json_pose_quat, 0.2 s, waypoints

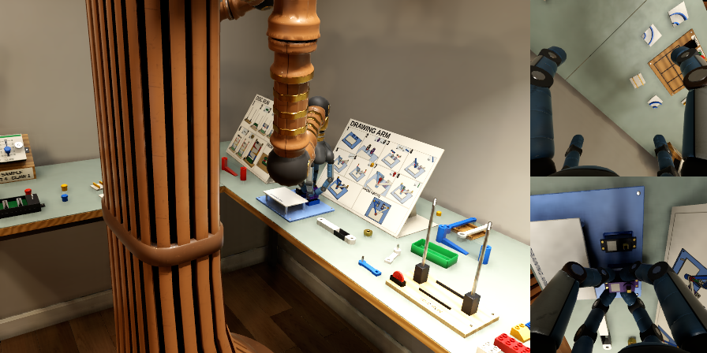R 476 82 61, 0 -1 -100, 60 -80 1, 22, tips 0 -21 177, 20 -4 176, -3 21 177, -22 4 177. L 242 724 261, 0 0 -100, 0 -100 0, 195, tips 0 110 179, 110 0 179, 0 -110 179, -110 0 179. Base. Camera -525 -964 652, 57 74 -36, 80 -59 4
{"right": {"position": [0.476, 0.082, 0.061], "rotation": [0.007, 0.949, 0.314, -0.003], "gripper": 0.022, "thumb": [0.000, -0.021, 0.177], "index": [0.020, -0.004, 0.176], "middle": [-0.003, 0.021, 0.177], "ring": [-0.022, 0.004, 0.177]}, "left": {"position": [0.242, 0.724, 0.261], "rotation": [0.001, 1.000, 0.000, -0.001], "gripper": 0.195, "thumb": [0.000, 0.110, 0.179], "index": [0.110, 0.000, 0.179], "middle": [0.000, -0.110, 0.179], "ring": [-0.110, 0.000, 0.179]}, "base": [0.000, 0.000, 0.000]}

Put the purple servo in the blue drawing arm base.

{"right": {"position": [0.475, 0.082, 0.056], "rotation": [0.007, 0.950, 0.314, -0.002], "gripper": 0.007, "thumb": [-0.002, -0.009, 0.171], "index": [0.007, 0.011, 0.168], "middle": [0.011, 0.004, 0.167], "ring": [-0.003, -0.011, 0.166]}, "left": {"position": [0.241, 0.724, 0.262], "rotation": [0.000, 1.000, 0.000, -0.001]}}
